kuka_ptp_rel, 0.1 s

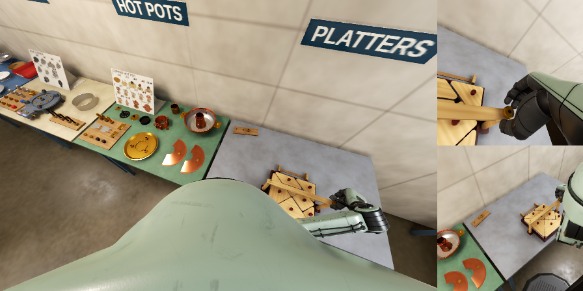R joints 82 21 88 19 -77 -33, 243 -593 1001, -1 -1 -100, 66 -75 0, 34, tips 20 29 148, 31 82 150, 8 83 150, -13 48 79. Torso joints 808. Base. Camera 99 -1 1775, 54 -1 -84, -1 -100 0

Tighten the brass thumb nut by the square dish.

PTP_REL {A1 0.87, A2 2.01, A3 -3.21, A4 3.39, A5 -2.56, A6 -7.46}
GRIP(34.2)
